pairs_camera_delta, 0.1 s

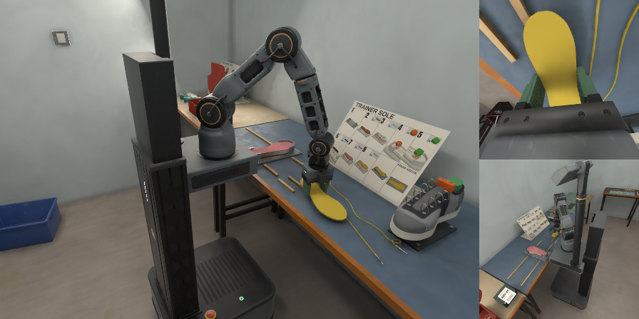R 276 109 1031, 2 86 51, 97 -13 19, 55. Base. Camera 599, 1 -89 -45

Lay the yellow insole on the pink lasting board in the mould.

position x=-4 y=-33 z=-10 rotation rx=+0.0 ry=-1.8 rz=-0.9 grip=-10 | base forward=+0 left=+0 turn_left=+0.0
